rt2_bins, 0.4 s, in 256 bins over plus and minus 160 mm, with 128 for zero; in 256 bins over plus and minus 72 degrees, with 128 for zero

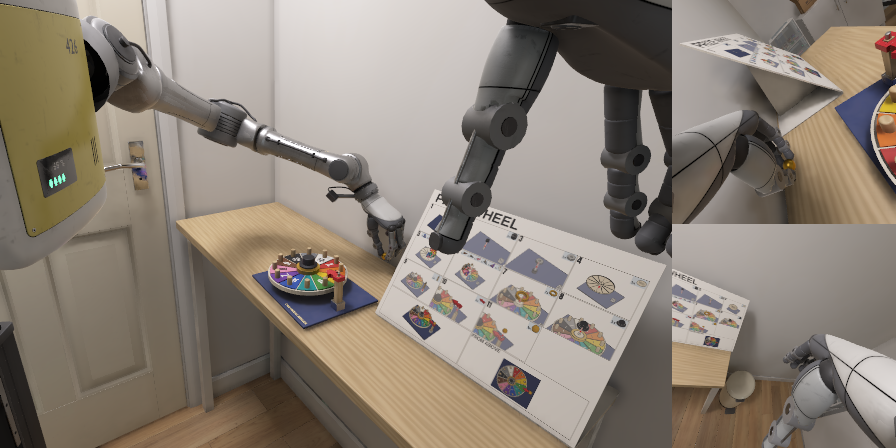R 515 -333 438, 0 0 -100, 100 0 0, 104, tips 9 -10 133, 25 112 135, 7 113 135, -11 113 131. L 657 384 63, 15 4 -99, -62 78 -6, 10, tips 16 -37 134, 26 -65 135, 7 -62 135, -11 -44 65. Base. Camera 359 -524 519, 17 91 -38, 99 -16 5

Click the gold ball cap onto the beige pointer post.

0 128 128 128 128 128 128 0 128 128 128 128 128 128 128 128 128 128 128 128 97 96 187 128 128 128 255 128 128 128 128 128 128 128 128 128 128 127 126 128 128 128
